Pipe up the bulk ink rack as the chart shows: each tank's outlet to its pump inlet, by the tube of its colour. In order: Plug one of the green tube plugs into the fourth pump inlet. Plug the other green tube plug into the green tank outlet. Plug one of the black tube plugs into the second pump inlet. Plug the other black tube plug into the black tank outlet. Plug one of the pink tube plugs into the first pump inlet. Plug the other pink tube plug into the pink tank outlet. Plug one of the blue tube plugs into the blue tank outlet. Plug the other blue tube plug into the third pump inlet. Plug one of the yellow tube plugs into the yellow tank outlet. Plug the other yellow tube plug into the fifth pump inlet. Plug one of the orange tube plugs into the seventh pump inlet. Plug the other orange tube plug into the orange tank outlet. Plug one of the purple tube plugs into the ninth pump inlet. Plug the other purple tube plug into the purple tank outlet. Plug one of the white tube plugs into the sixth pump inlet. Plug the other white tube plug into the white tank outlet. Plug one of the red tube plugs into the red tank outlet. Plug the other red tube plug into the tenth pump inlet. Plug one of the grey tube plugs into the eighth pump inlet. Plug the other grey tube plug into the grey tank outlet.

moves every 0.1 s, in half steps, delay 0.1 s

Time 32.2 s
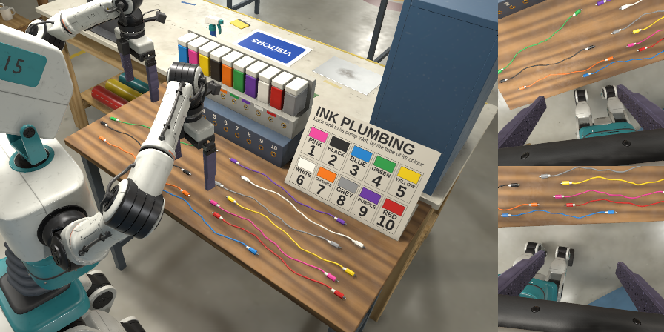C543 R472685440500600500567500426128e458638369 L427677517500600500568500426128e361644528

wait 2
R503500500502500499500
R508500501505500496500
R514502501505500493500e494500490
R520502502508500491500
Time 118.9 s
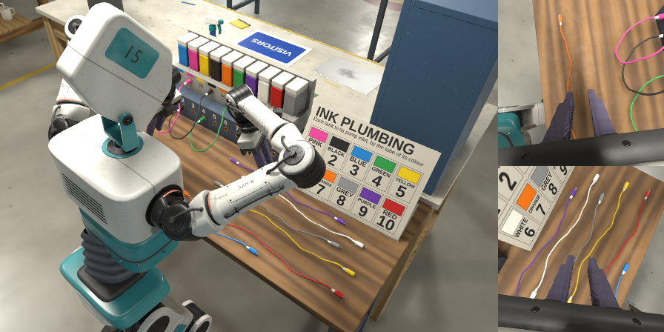C543 R524722475535593488468500405026e535655417 L427727530471593523562500579025e381649547

R500496492 B456502451
B459502455
B471501468
B488501486
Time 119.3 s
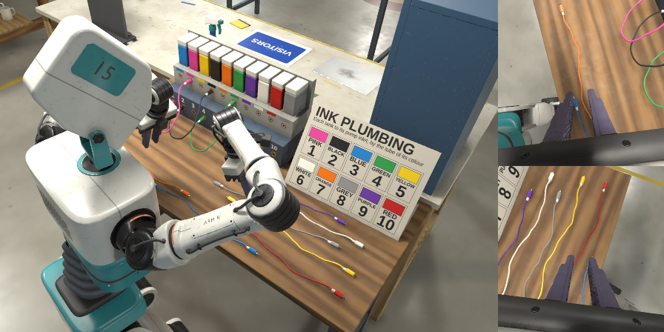C543 R515721446533593484455501411026e519655389 L426726513474593527572500569025e384649538

R503502507 L501504506
hold
hold
L500498497
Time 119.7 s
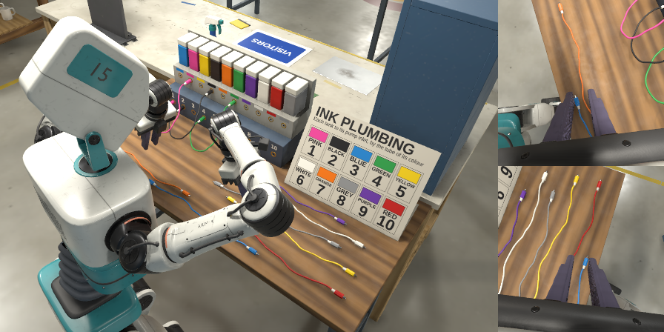C543 R514722445533593483454500411026e516655385 L426727513475593527573500569025e383649537

hold
hold
hold
hold
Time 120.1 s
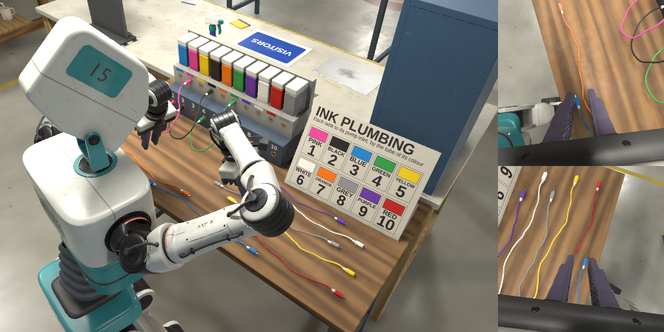C543 R514721445533593483454500411026e516655385 L427727513475593527573500569025e384649537

R498508499500502500500 L500506497500498500500
R498518496500504500503 L499514494500496500503
R497534490500508500500 L497526490500492500500
R497548488500512500500 L495536486500490500497
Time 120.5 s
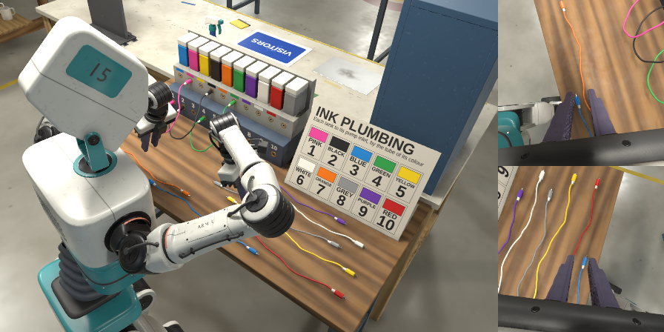C543 R514724444533593483452500412026e516655385 L426729512474593526571500570027e384649537

R497560488500514500500 L496546485500488500500
R497566488500514500495 L497554483500488500492
R497568488500512500500e511518513 L498558486500490500500
R495566489500512500494 L498556489500492500500
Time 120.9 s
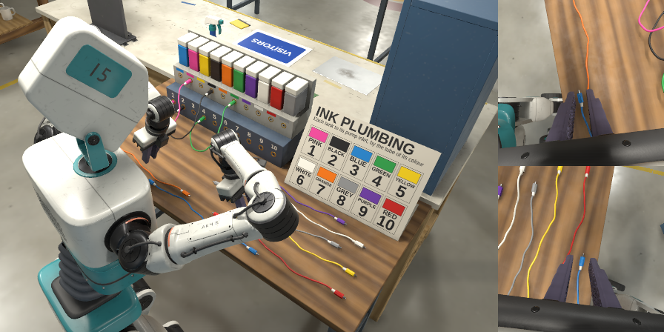C543 R513738441531593479443500418027e519660386 L425740509472593525565500576020e390652538

R495558494500508500500 L499550492498494499500
R496550495500504500500 L499542494498496499500e516512502
R498542496 L498534496
R500532497 L500526497500498500500
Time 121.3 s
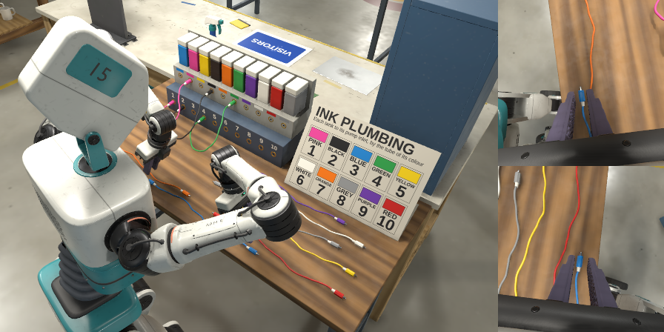C543 R512751439530593477439500421023e521664390 L425750507470593523562500579020e396655538

R500520500 L500518500
R500512500 L500512500
hold
hold
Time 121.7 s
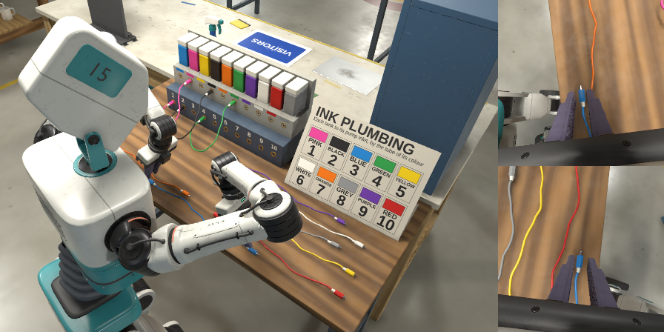C543 R512755439530593477439500421023e522667391 L425754507470593523561500579020e398657539

R500500500
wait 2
R502506501 L500506500
R502512501 L500514500
R502524501500502500500 L500526500
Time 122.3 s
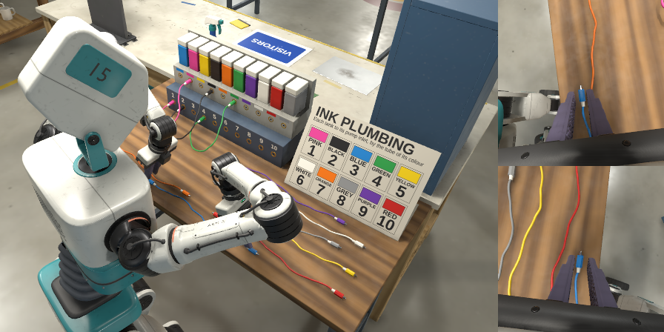C543 R512756439530593477439500421023e522667391 L425755507470593523561500579020e398657539

R502534501 L500534500
R502534501 L501534498
R503530500 L501530498
R503520500 L501522498
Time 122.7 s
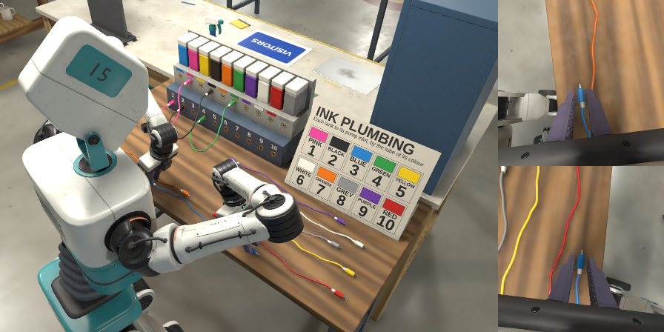C543 R513762439530593477438500421023e524670393 L425762507470593523561500579020e402661539

R500512500 L500514500
hold
hold
hold
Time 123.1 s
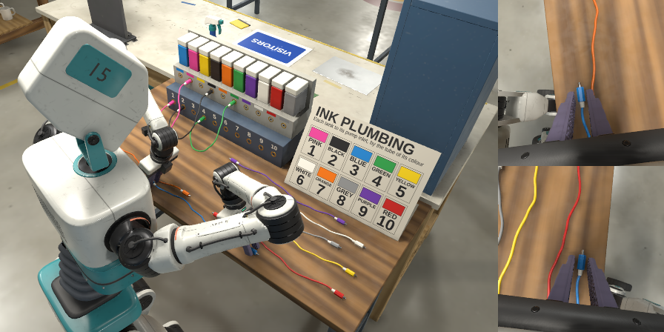C543 R513765439530593477438500421023e524672394 L425764507470593523561500579020e403663540

R500500500500500500477 L498502499500500500480
hold
hold
hold
hold
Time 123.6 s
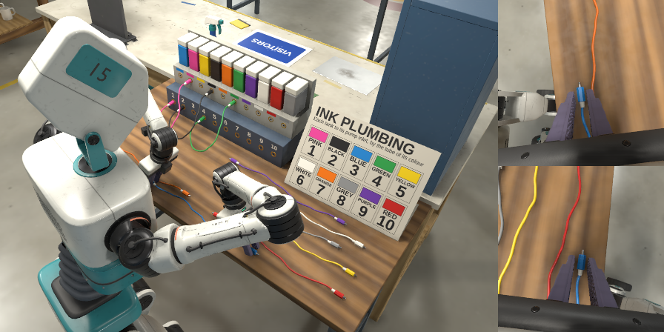C543 R513765439530593477438500421022e524672394 L425764507471593523561499579015e403662539

hold
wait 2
R500490500e496488499 L500492500
R500478500 L500480500
R497460500500498500500 L502460501500502500500
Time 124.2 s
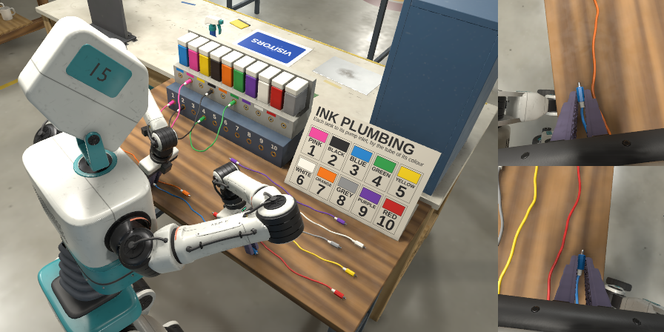C543 R513764439530593477438500421013e524671394 L425764507470593523561500579012e403662539

R496444502 L502442504500504500500e470468493
R494430508500494500500 L501428506500508500500
R495420514500490500500 L503420507500514500500
R493418520497488500500 L506420512499520502500
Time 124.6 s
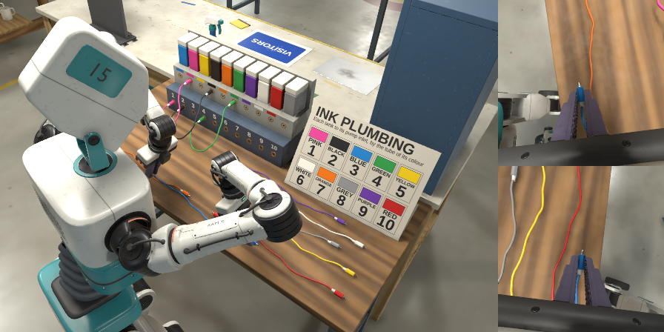C543 R512752440530593478441501420013e522666390 L426752507472593524564500577012e396656539

R491422523497486500500e479462505 L511424515500524503500
R487430528500482500500 L513432519502528501500
R486440529500480500500 L512440521502530501500e469482495
R485450528500478500500 L511450523500530500500
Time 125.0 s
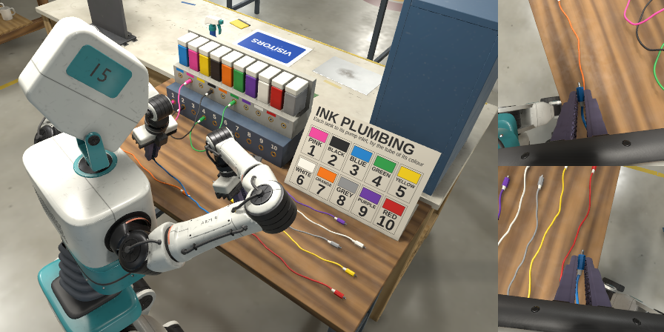C543 R510735445532593481450500413013e518658390 L428735510476593528577500564012e388651538

R485460528500478500500 L511460523500532500500
R483466530500480500500 L512466521502532501500
R483470530500480500500 L514470522502530501500
R486474529500480500500 L514474522500530500500
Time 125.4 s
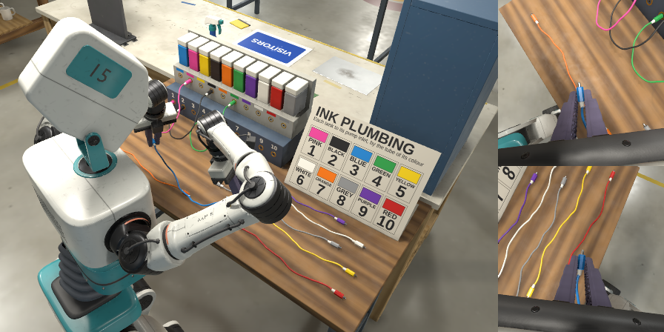C543 R506725452535593487465500406013e515654393 L430725515484593533590500544012e383650538

R486480529500478500500 L511478523500532500500
R485482531500478500500 L512482521500532500500e477504508
R486484529500480500500 L512484521500532500500
R486486529500480500500 L512486521501532498500
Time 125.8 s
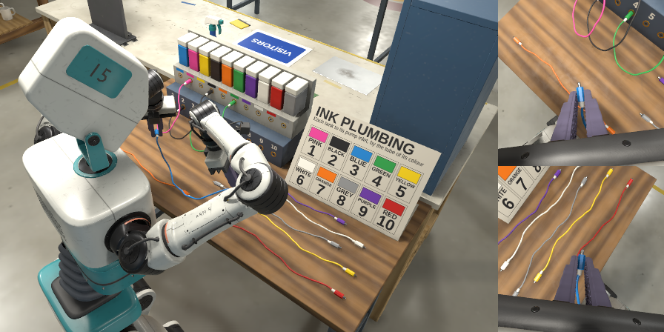C543 R503720459537593493481500402013e513652397 L433720520492593536598500521012e378651540

R486488529500478500500e491492513 L512488521501530498500
R485490528500478500500 L512490521502530501500
R485494528502480501500 L512492521502532501500
R486496529502480501500 L511494523500532500500
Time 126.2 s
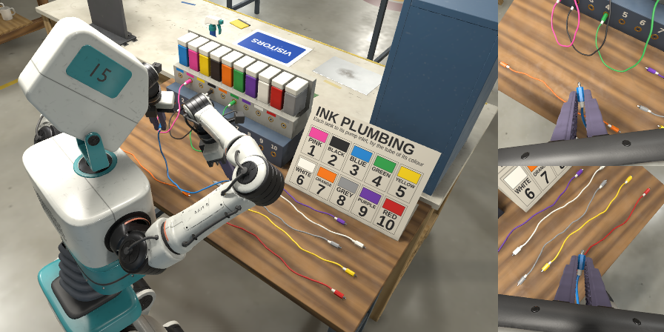C543 R500717465538593498497499400013e511651401 L435717525501593537600500496012e373654542

R486496529500478500500 L509496521500530500500
R485496531501478498500 L510496520500530500500
R486498529501480498500 L512498521500532500500e473516507
R486500529500480500500 L512500521500532500500
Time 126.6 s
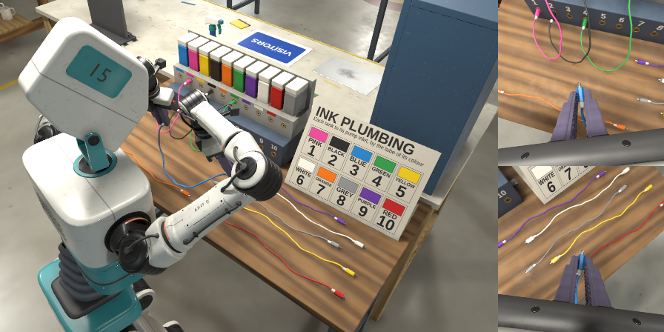C543 R496716472537593505514500401013e511651404 L438716530510593536596500472012e368659545

R485500528500480500500 L510500520501530498500
R486500527500482500500 L510500517500528500500
R490502525502484501500 L508500516500524500500
R492502519502486501500 L508502513500518500500
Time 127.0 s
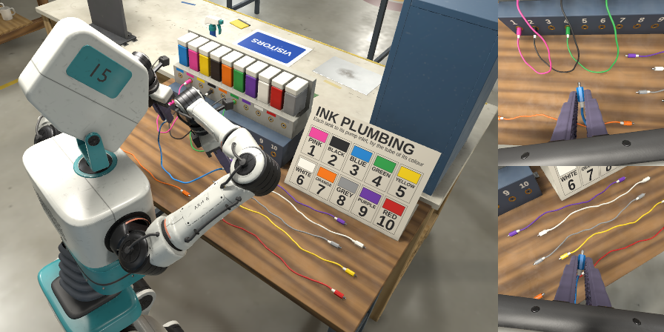C543 R493716478536593510528500404013e510652408 L440716534518593532587500450012e362664547

R493502513500490500500 L506502509500514500500
R494502508500494500500 L505500506500510500500
R496500505500496500500 L504500505
L500500503500502500500
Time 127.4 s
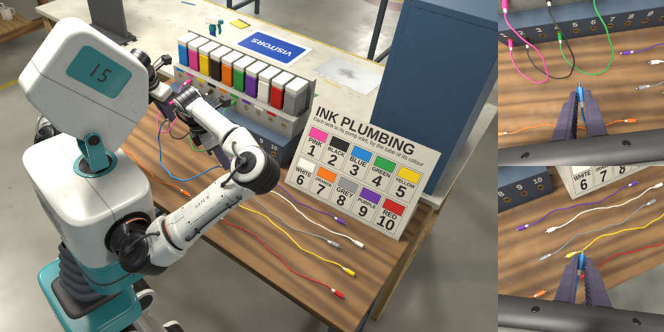C543 R492717481535593514536500407013e510652410 L442716536522593530580500441012e360666548

L500500500
hold
hold
B500500504
